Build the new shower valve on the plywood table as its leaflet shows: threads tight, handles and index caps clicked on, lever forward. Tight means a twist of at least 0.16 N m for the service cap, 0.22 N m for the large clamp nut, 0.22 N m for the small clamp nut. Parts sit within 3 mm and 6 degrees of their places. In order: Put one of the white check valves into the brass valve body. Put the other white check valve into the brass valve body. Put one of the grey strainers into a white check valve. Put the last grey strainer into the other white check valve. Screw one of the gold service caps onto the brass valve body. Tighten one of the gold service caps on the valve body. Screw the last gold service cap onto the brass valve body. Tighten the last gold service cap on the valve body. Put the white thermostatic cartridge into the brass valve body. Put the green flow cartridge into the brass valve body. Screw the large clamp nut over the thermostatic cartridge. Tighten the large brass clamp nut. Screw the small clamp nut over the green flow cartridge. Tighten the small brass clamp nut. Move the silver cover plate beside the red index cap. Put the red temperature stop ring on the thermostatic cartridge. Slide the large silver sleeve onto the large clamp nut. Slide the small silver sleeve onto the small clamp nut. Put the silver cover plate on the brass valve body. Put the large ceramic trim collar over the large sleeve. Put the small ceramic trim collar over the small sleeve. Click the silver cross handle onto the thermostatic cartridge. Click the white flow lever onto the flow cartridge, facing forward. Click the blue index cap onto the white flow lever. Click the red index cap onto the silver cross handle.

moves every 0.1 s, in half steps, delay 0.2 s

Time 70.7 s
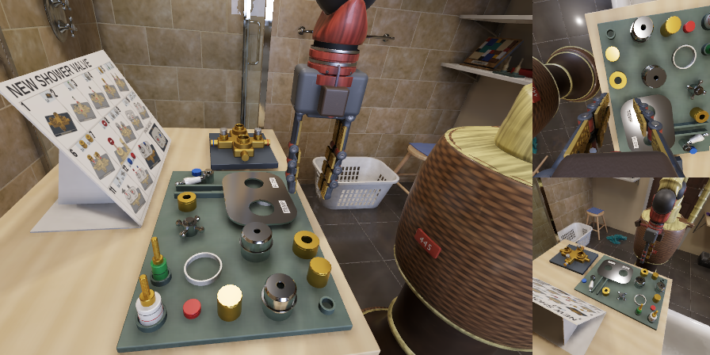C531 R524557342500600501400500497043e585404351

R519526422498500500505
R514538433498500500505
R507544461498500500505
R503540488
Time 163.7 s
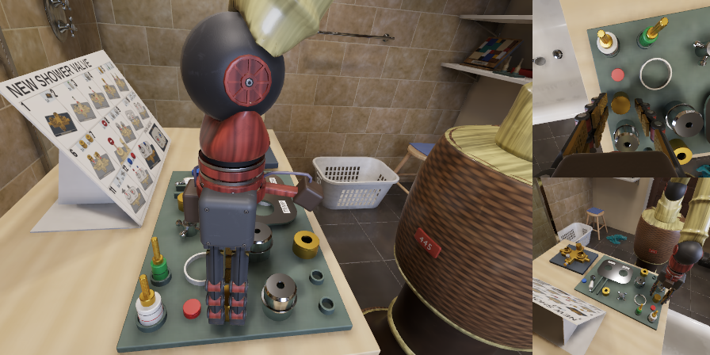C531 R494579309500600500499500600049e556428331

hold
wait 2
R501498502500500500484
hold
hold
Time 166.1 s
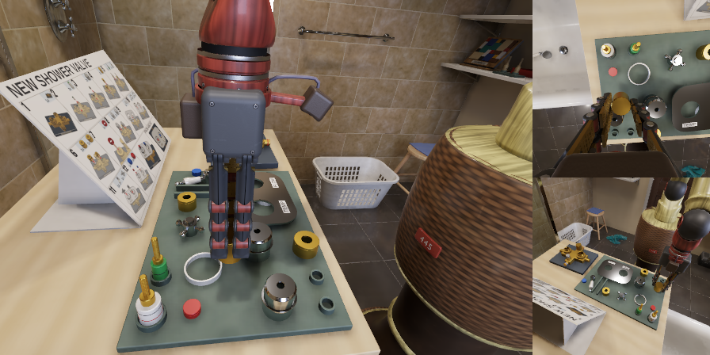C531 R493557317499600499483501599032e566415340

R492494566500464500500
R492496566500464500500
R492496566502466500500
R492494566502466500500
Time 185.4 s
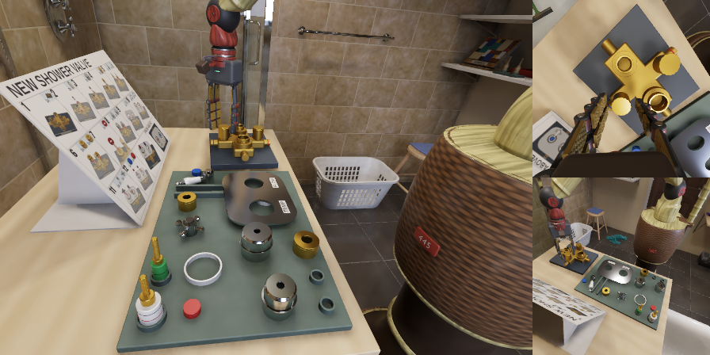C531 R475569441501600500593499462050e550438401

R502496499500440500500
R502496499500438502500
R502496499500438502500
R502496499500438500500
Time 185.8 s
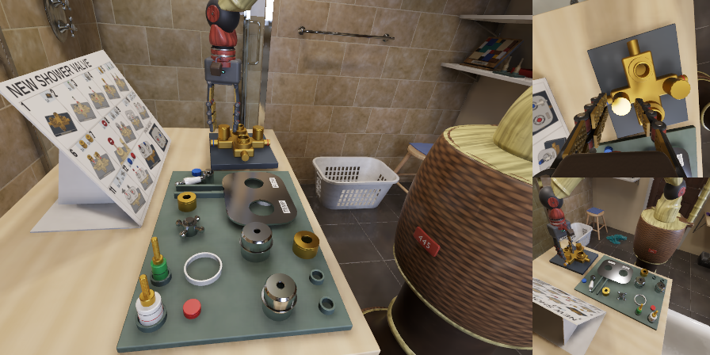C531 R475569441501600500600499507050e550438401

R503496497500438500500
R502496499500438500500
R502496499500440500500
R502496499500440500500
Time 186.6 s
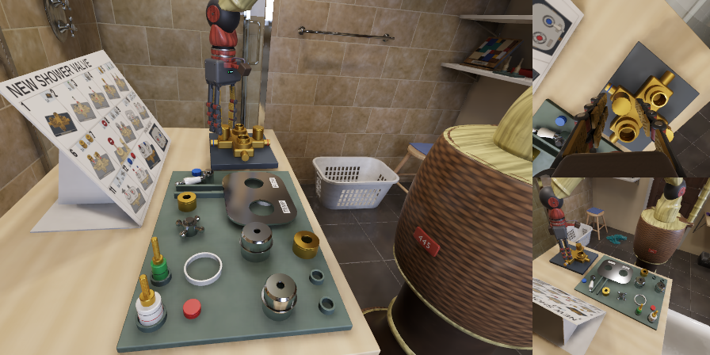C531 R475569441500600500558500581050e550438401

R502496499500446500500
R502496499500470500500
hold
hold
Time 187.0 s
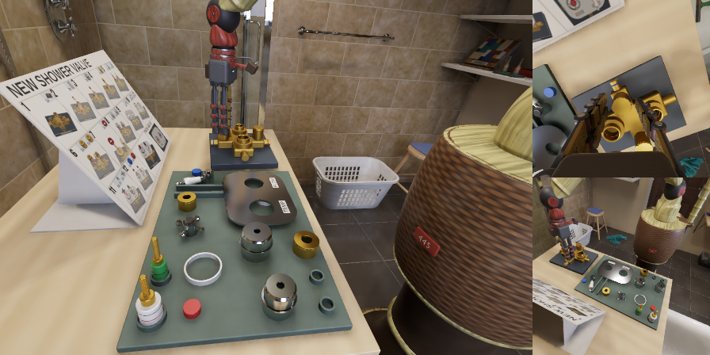C531 R475570441500600499518501598050e550438401

hold
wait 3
R502496499502500500460
R502496499502500500460
R502496499500500502460
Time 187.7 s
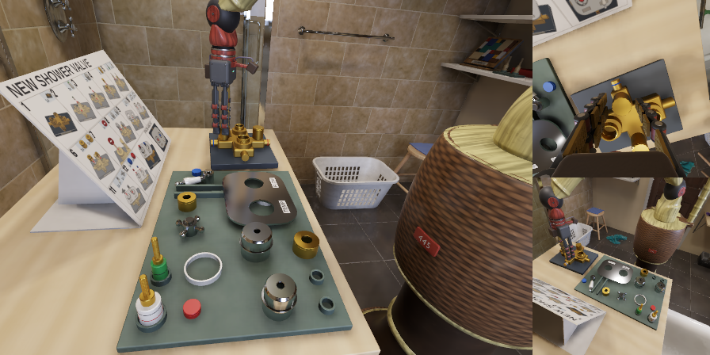C531 R475570441500600500514500599050e550438401

hold
R502496499500500500500
R502496499500500500460
R502496499500500500464
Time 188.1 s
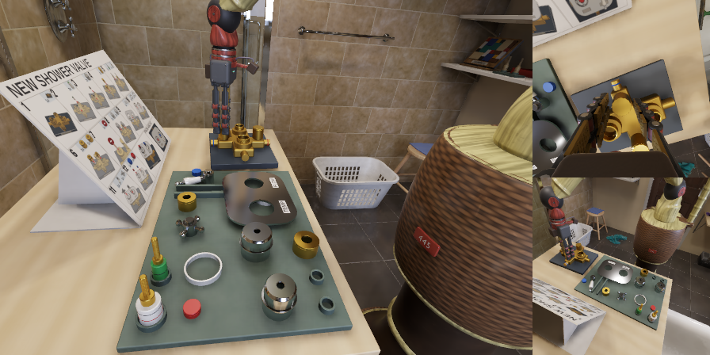C531 R475569441500600500514500599036e550438401

hold
hold
hold
hold
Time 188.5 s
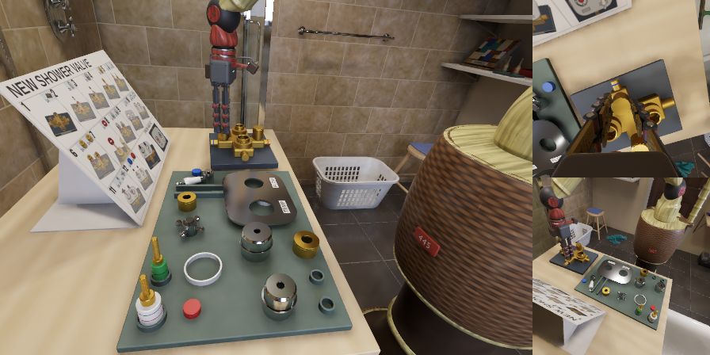C531 R475569442500600500514500599032e550438401

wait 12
R502496499
hold
hold
hold
hold
hold
R502496499500504500500
R502496499500516500500
R502496499500526500500
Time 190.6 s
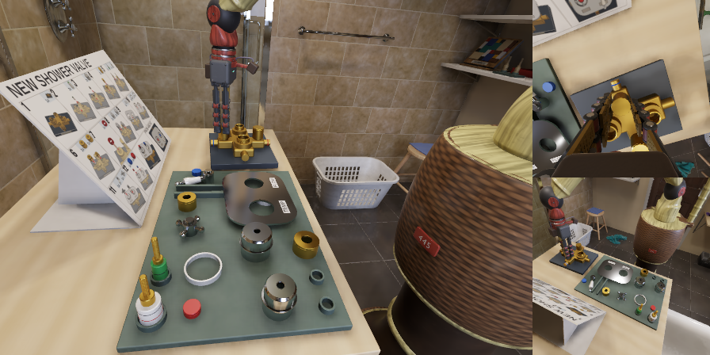C531 R475569442500600500514500599032e550438401

R502496499500530500500
R502496499500530500500
R502496499500530500500
R502496499500532500500
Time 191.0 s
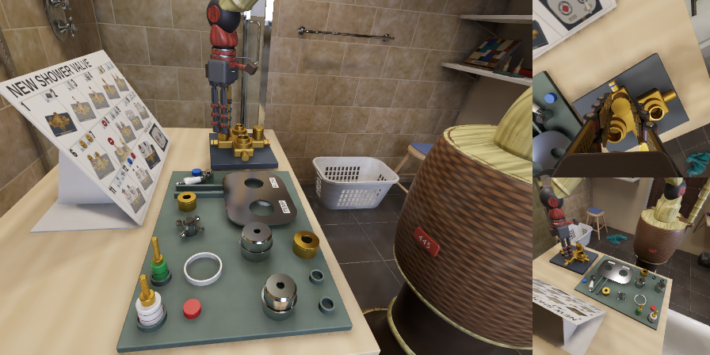C531 R475570442500600500532500595032e550438401

R502496499500532500500
R502496499500530500500
R502496499500530500500
R502496499500532500500
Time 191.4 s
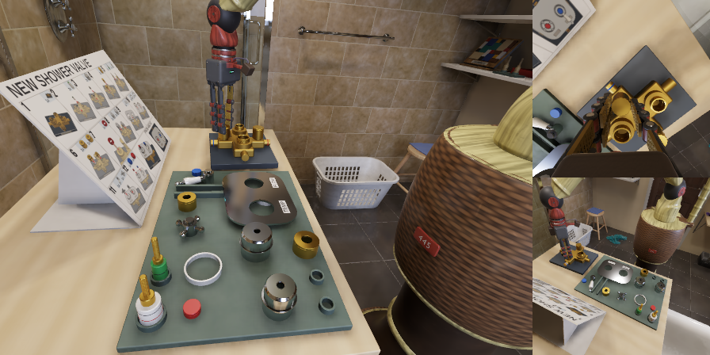C531 R475570442500600500553500585032e550438401

R502496499500532500500
R502496499500530500500
R502496499500530500500
R502496499500530498500
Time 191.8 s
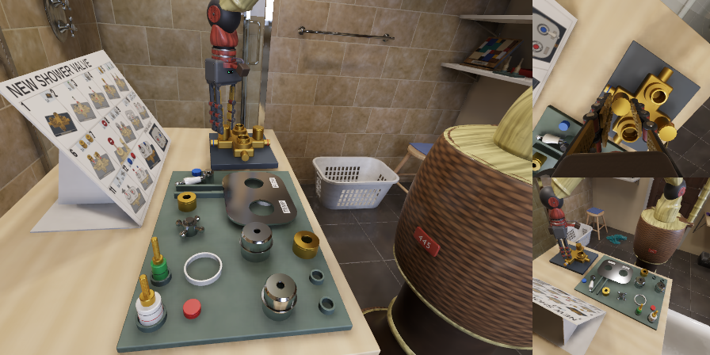C531 R475570442500600500572500570032e550438401

R502496499500530498500
R502496499500532500500
R502496499500532500500
R502496499500526498500
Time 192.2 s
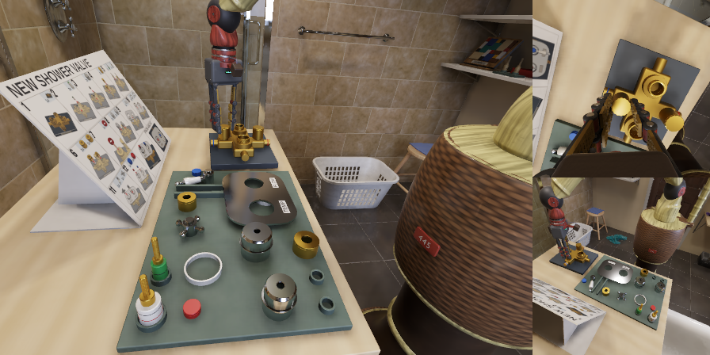C531 R475570442500600499586500552032e550438401

R502496499500514500500
hold
hold
R502496499500510500500
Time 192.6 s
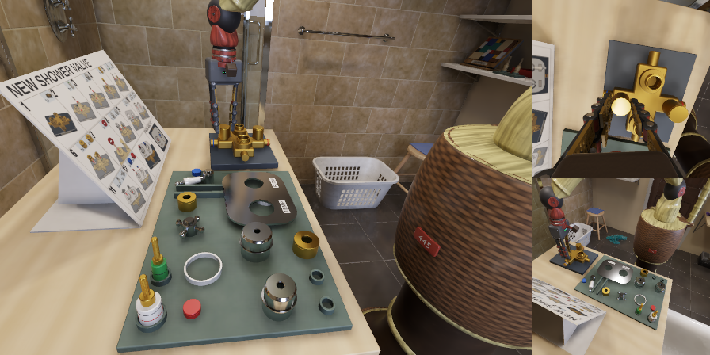C531 R475570442500600499593500538032e550438401

R502496499500534498500
R502496499500556498500
R502496499500566498500
R502496499500568498500
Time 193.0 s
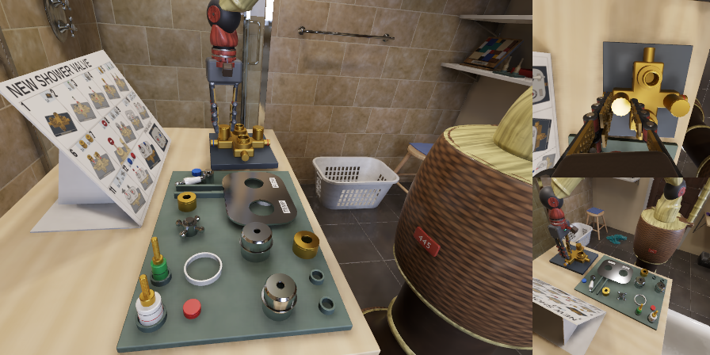C531 R475570442500600499598500522032e550438401

R502496499500568498500
R502496499500568498500
R502496499500568498500
R502496499500568498500
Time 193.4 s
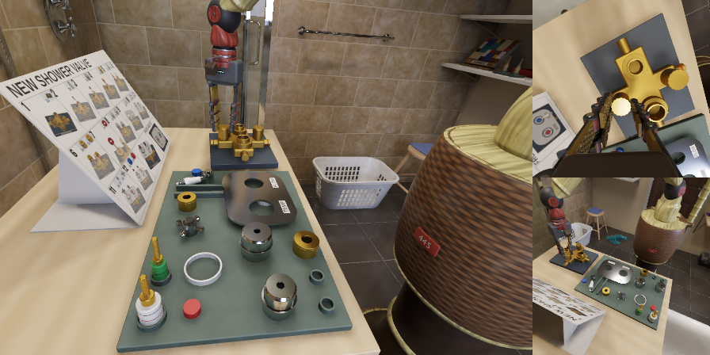C531 R475570442500600499596500471032e550438401

R502496499500568498500
R502496499500568498500
R502496499500568498500
R502496499499568498500
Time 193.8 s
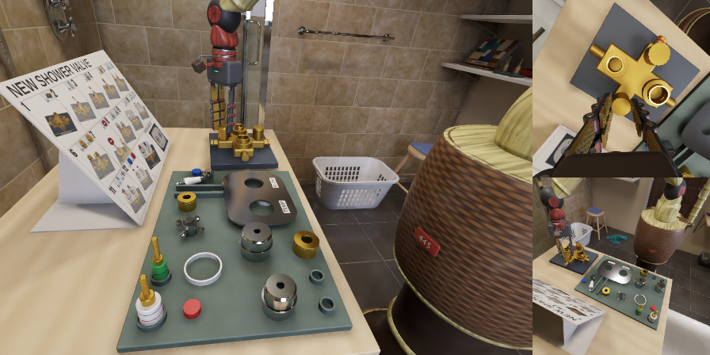C531 R475570442500600500565500424032e550438401

R502496499498568500500
R502496499500568500500
R503496497500560500500
R503496497498536500500
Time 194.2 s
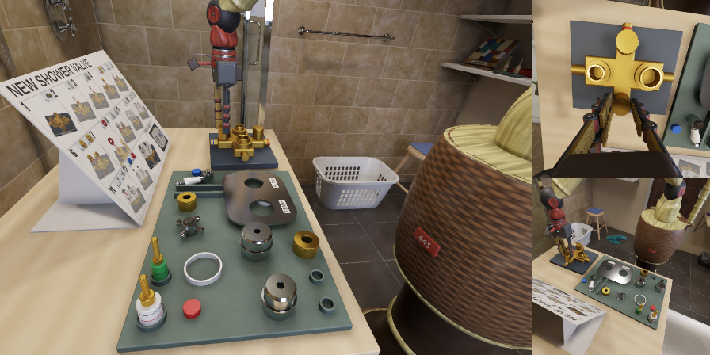C531 R475570441500600500519500402032e550438401

hold
hold
R502496499500500500518
hold
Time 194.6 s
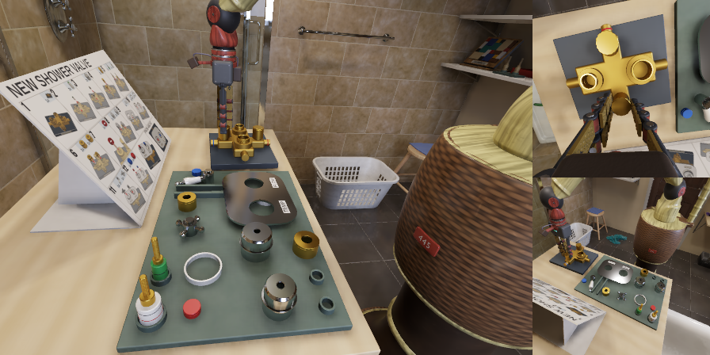C531 R475570441500600500503500400032e550438401

hold
hold
hold
hold
hold
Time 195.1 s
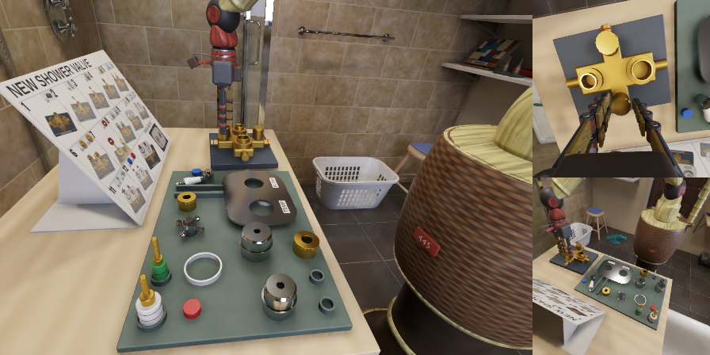C531 R475570441500600500503500400044e550438401

hold
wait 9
R502496499500492500500
R502496499500470500500
R502496499500448500500
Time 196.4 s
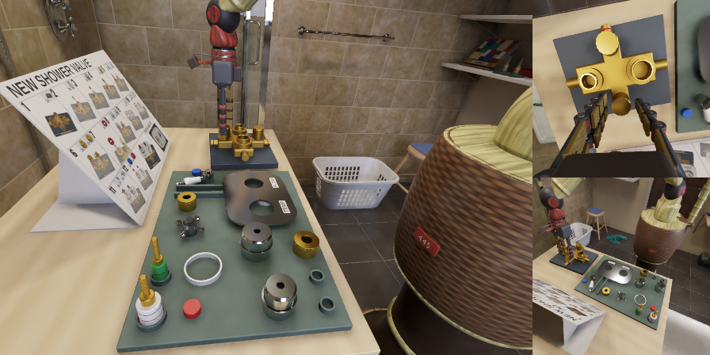C531 R475570441501600500506500400050e550439401

R502496499500438502500
R502496499500438502500
R502496499500440500500
R502496499500438500500
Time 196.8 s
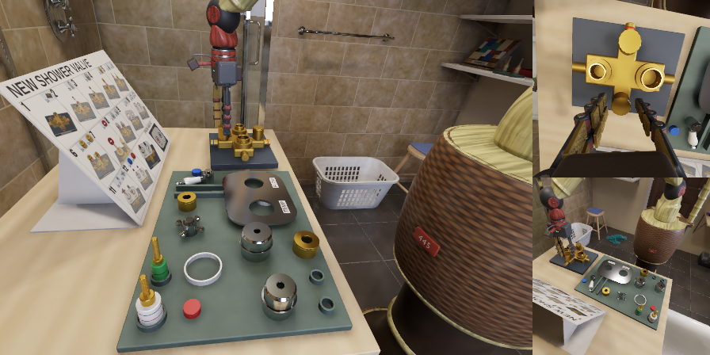C531 R475570441500600500541500409050e550438401

R502496499500438500500
R502494499500438500500
R502494499500438502500
R502496500500440502500
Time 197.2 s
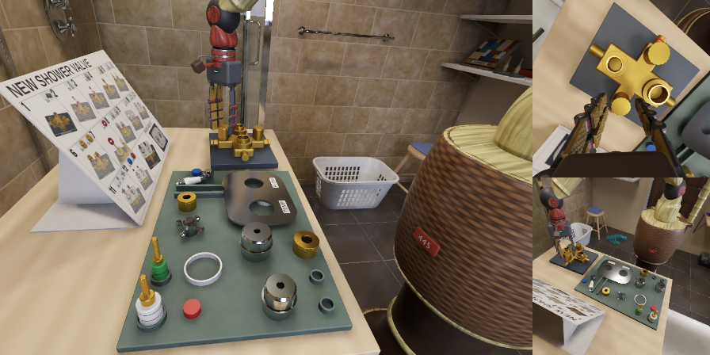C531 R475570441501600500581499441050e550438401

R504498501500440500500
R502496499500438500500
R502496499500438500500
R502496499500438500500
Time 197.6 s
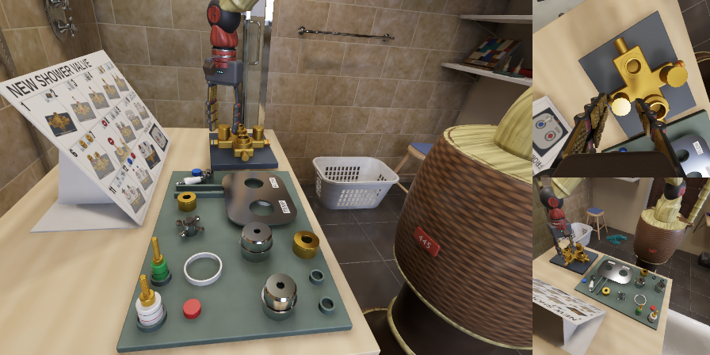C531 R475570442500600499598500478050e550439401

R502496499500438500500
R502494499500438502500
R502496499500440502500
R502496499500440500500
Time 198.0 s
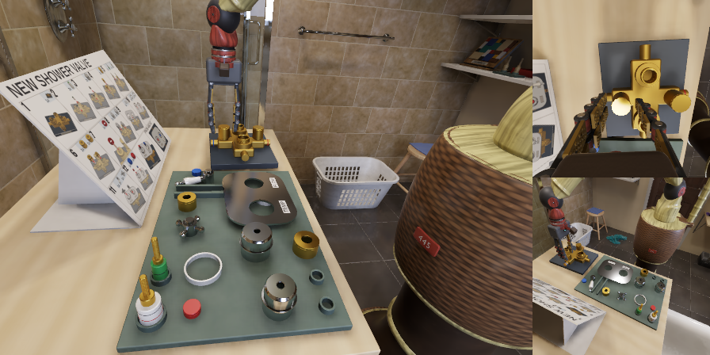C531 R475570441500600499597500525050e550439401

R502496499500438500500
R502496499500438500500
R502496499500438500500
R502496499500438502500
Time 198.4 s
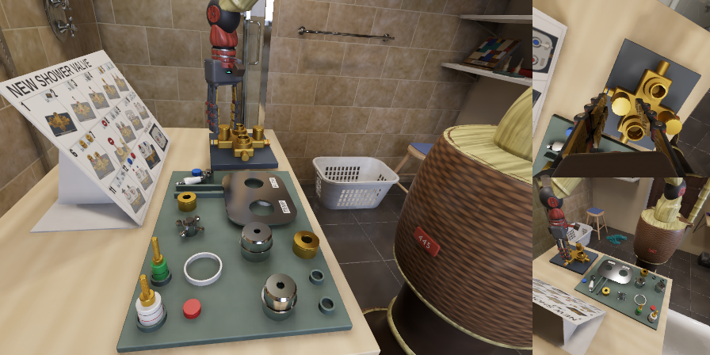C531 R475570441500600499572500570050e550439401

R502496499500438502500
R502496499500440500500
R502496499502440500500
R502496499502438500500
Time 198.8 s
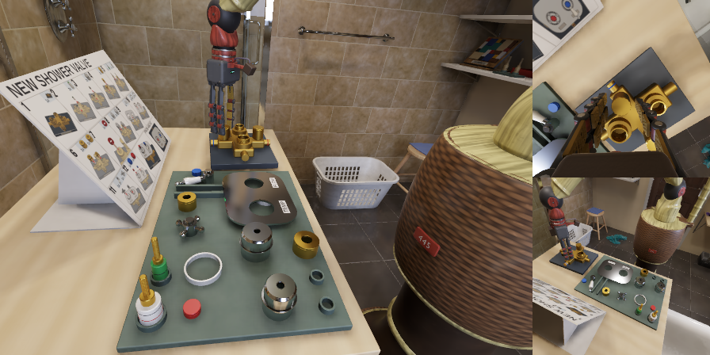C531 R475570441500600499533501594050e550439402

R503496497500446500500
R502496499500470500500
R502496499
hold
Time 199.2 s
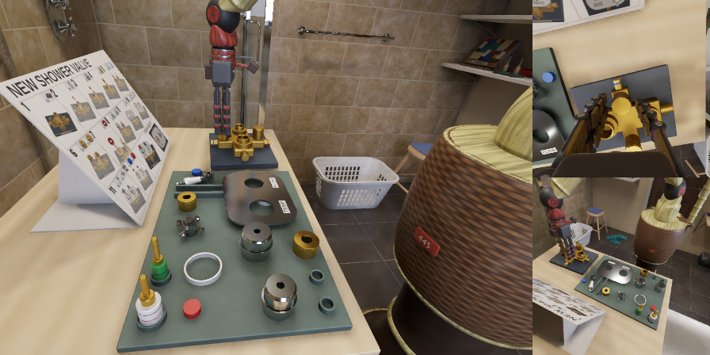C531 R475570441501600499497501600050e550439401

R502496499500500502500
hold
R502496499500500500500
hold
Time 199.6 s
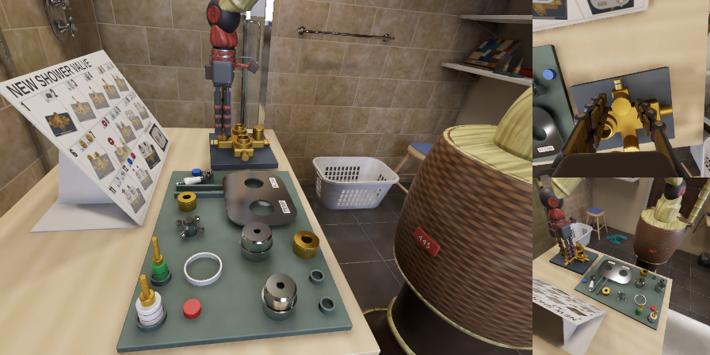C531 R475570441500600499497501600050e550439401

hold
R502496499500500500460
R502494499500500500460
R502496500500500500460
hold
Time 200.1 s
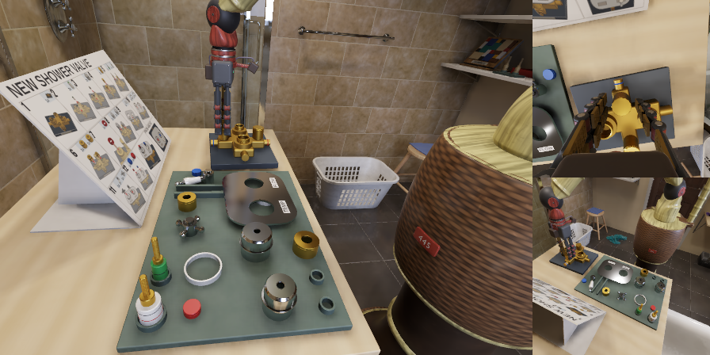C531 R475570441501600499497501600050e550439401

R502496499
R502494499500500500460
R503496497500500500461
R502496499
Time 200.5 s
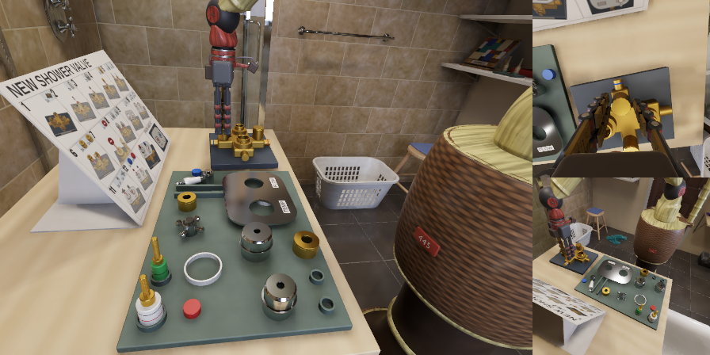C531 R475570442501600499497501600034e550439401

hold
hold
hold
hold
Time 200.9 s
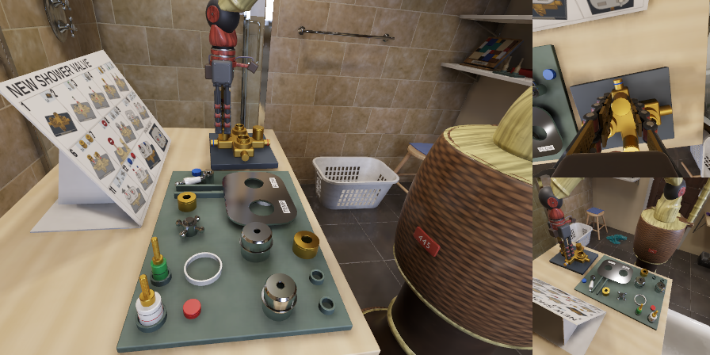C531 R475570442501600499497501600032e550439401

hold
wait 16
R502496499500510500500
R502496499500540500500
R502496499500568500500
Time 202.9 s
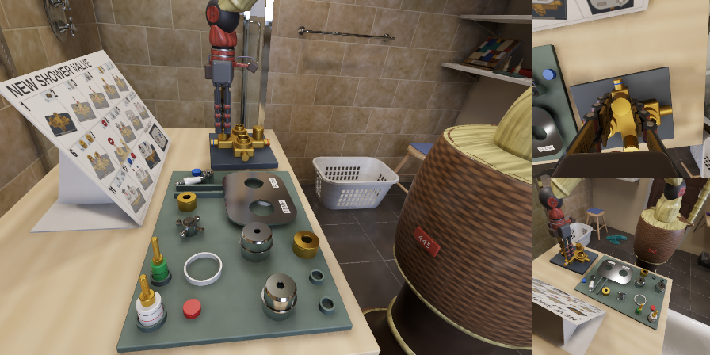C531 R475570442501600499497501600032e550439401

R504496499500578500500
R504496499502578500500
R504496499502580500500
R502496499500580500500
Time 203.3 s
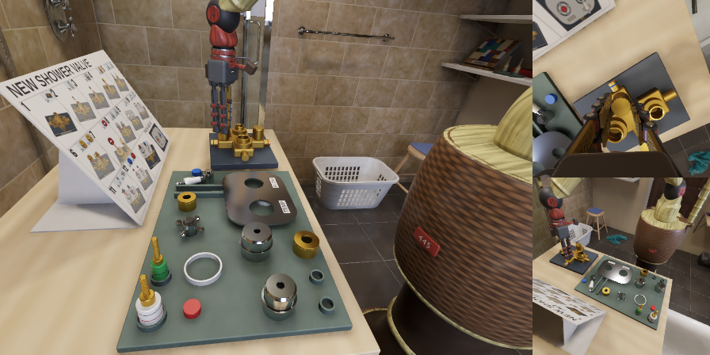C531 R475570442500600499545501590032e550439401

R502496499500580498500
R502496499500580498500
R504496499500580498500
R504496499502580499500
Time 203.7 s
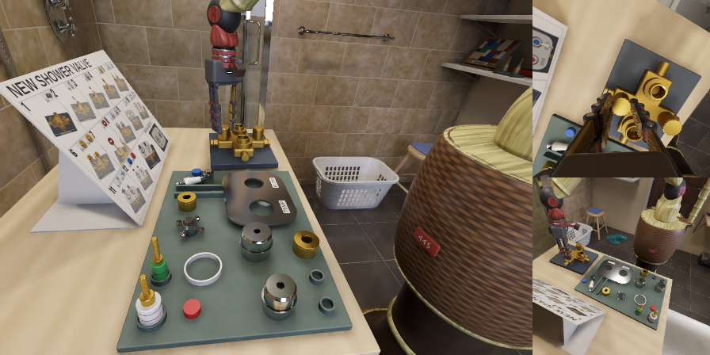C531 R475570442500600499587501549032e550439402

R503496497500580498500
R503496497500578498500
R503496497500578498500
R503496497500580498500
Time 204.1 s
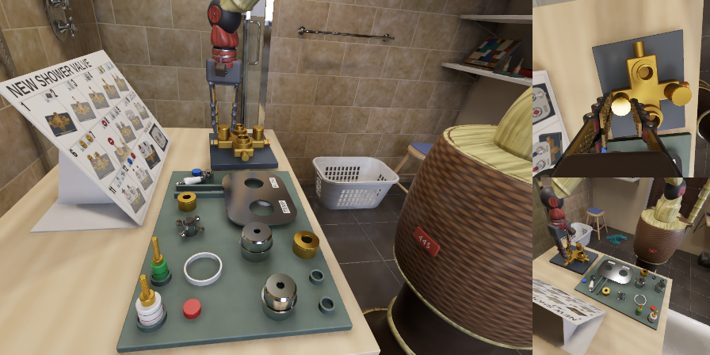C531 R475570442499600499600500491032e550438401

R503496497500580498500
R502496499500580498500
R502496499500580500500
R502496499498580500500
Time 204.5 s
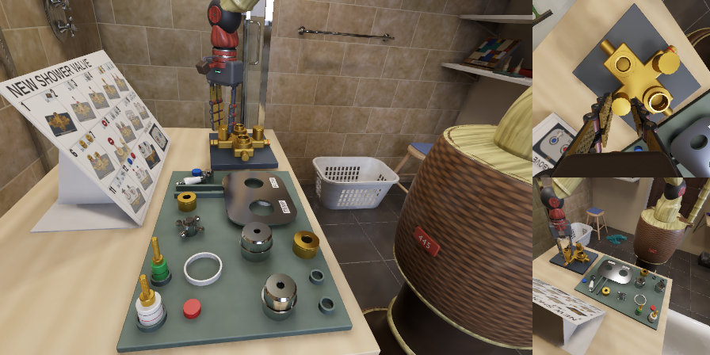C531 R475570442500600500577500437032e550438401

R502496499498580500500
R503496497500580500500
R503496497500570500500
R502496499498540500500
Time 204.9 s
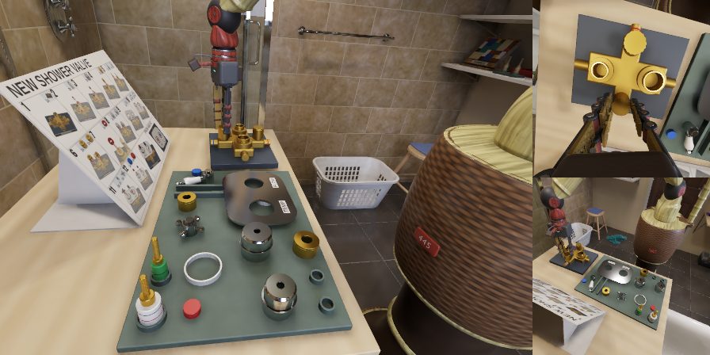C531 R475570441500600500535500406032e550438401

hold
hold
R502496499500500500518
hold
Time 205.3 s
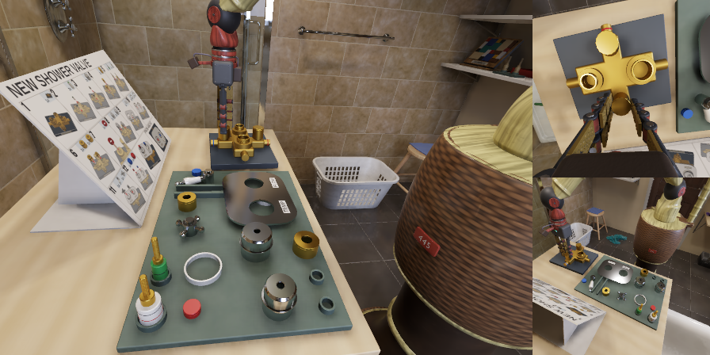C531 R475570441500600500503500400032e550438401

hold
hold
hold
hold
hold
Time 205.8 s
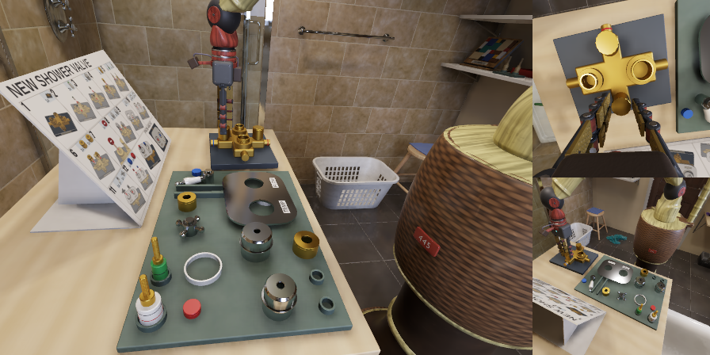C531 R475570441500600500503500400042e550438401

hold
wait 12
R502496499500492500500
R502496499500470500500
R502496499500448500500
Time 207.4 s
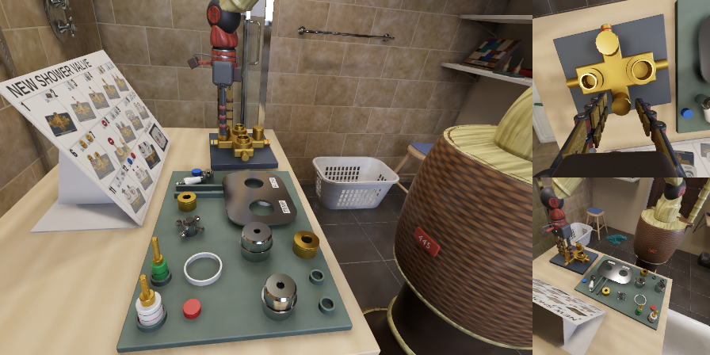C531 R475570441500600500506500400050e550438401

R502496499500438502500
R502496499500438502500
R502496499500440500500
R502496499500438500500
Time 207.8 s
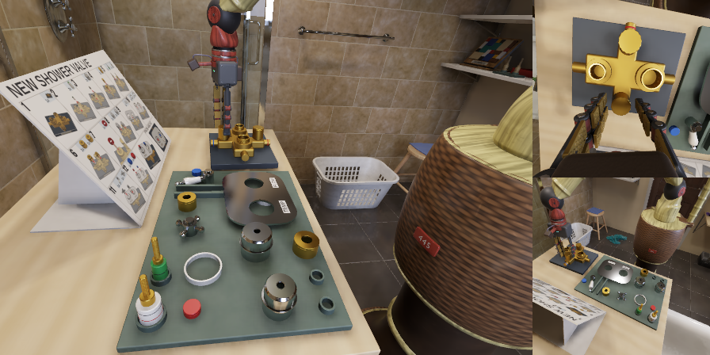C531 R475570441500600500546500411050e550438401

R500496498500438500500
R502496500500438500500
R502496499500438502500
R502496499500440502500
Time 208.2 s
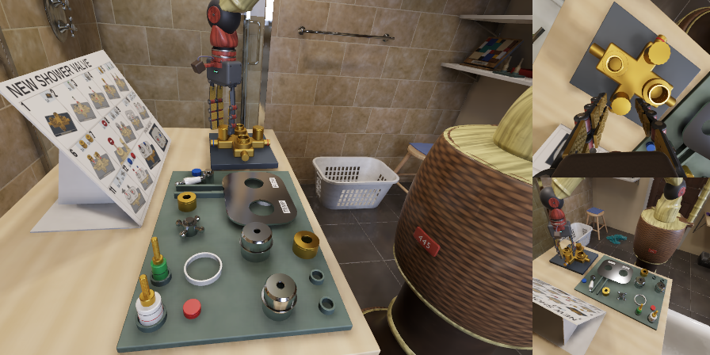C531 R474570441500600500577500437050e550438401

R502494499500440500500
R502496499500438500500
R502496499500438500500
R504496499500438500500
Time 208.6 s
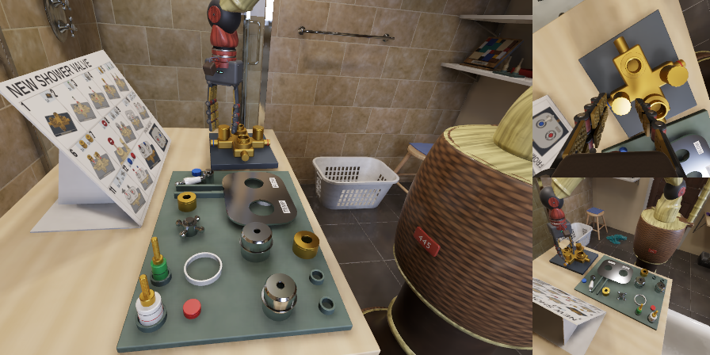C531 R474570441500600499599500484050e550438401

R502496499500438500500
R502496499500438502500
R502496499500438502500
R502494500500440500500
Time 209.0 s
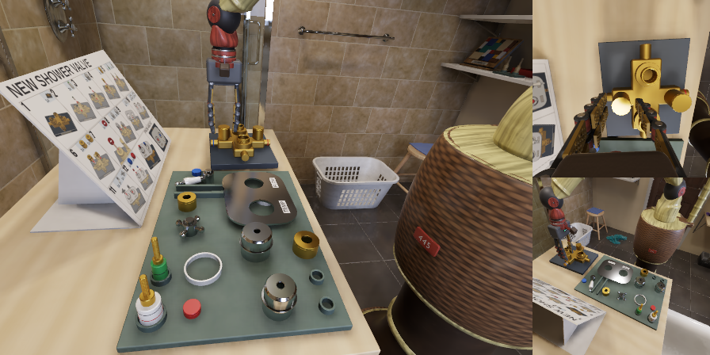C531 R475570441500600499595501530050e550439401

R502496499500440500500
R502496499500438500500
R502496499500438500500
R502496499500438502500
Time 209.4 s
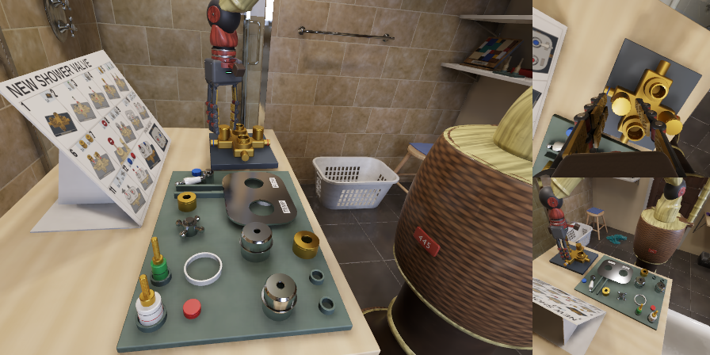C531 R475570441500600498576501565050e550439402

R502496499500438502500
R502496499500438500500
R502496499502440500500
R502496499502440500500
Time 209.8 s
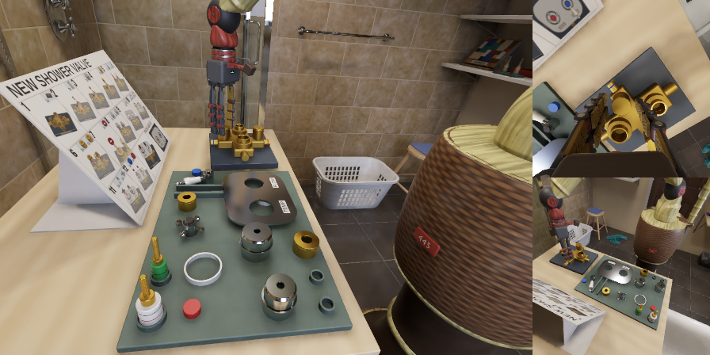C531 R475570441500600498538502592050e550439402

R502496499500446500500
R502496499500468500500
hold
hold
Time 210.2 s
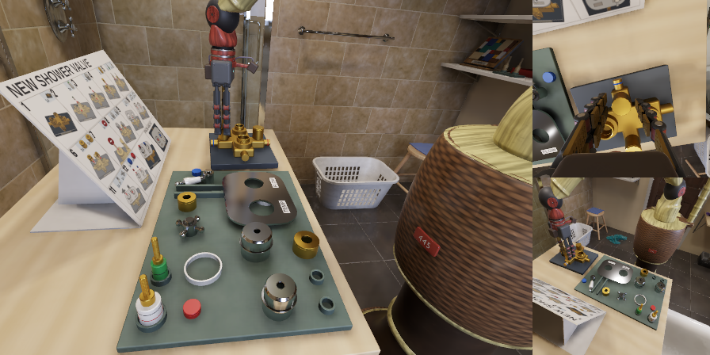C531 R475570441501600499498501600050e550439401

hold
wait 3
R502496499500500502460
R502494499500500502460
R502494499500500500460
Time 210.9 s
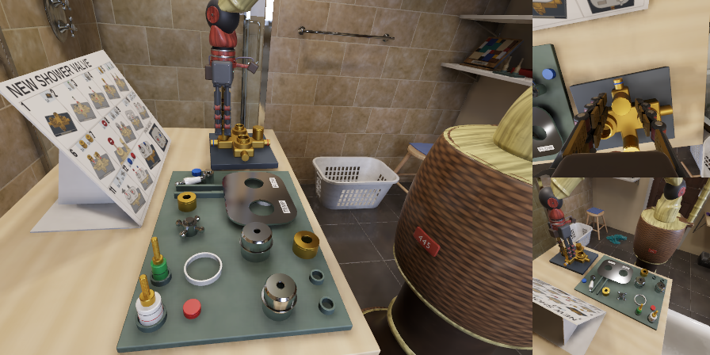C531 R475570441501600499496501600050e550439401

R502496499
hold
R502496499500500500460
R502496499500500500460
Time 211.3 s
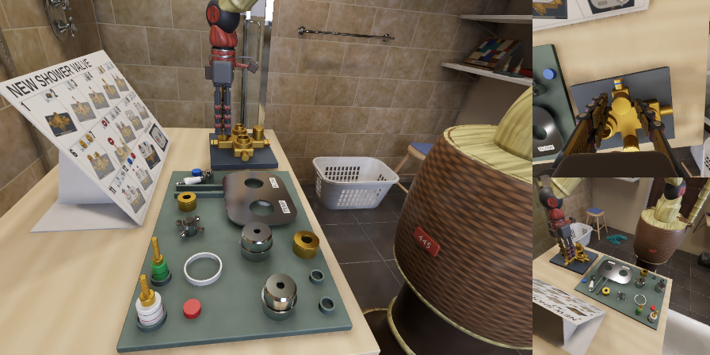C531 R475570441501600499496501600040e550439401

hold
hold
hold
hold
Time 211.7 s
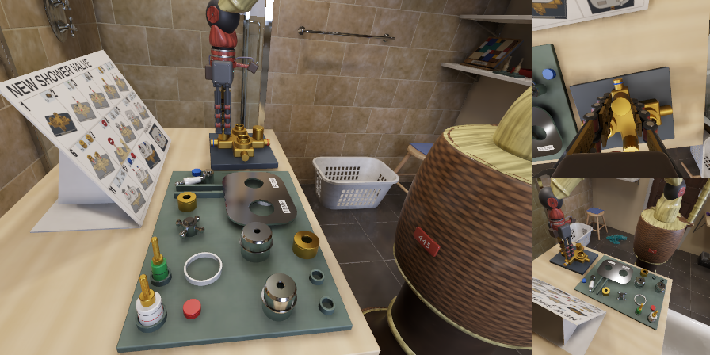C531 R475570442501600499496501600032e550439401

hold
hold
hold
hold
hold
R502496499
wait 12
R502496499500510500500
R502496499500540500500
